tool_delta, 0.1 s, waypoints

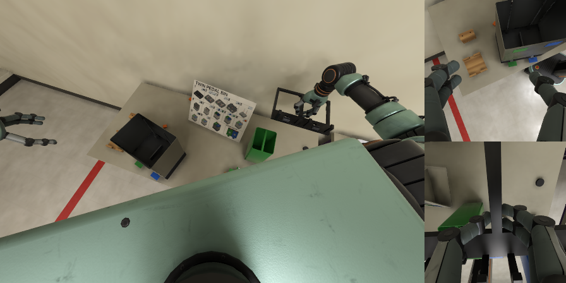R 453 595 431, 0 100 0, 94 0 -33, 10, tips 0 -12 145, 12 15 146, -12 15 146. L -615 455 251, 35 85 39, 69 4 -72, 102, tips 0 60 146, 12 -59 147, -12 -59 147. Base. Camera 921, 0 91 42, 100 0 0

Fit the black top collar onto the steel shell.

R502502501499500499490t500523488i500481492m500481492 L502501500500499499501t500500500i500499500m500499500 B497509504
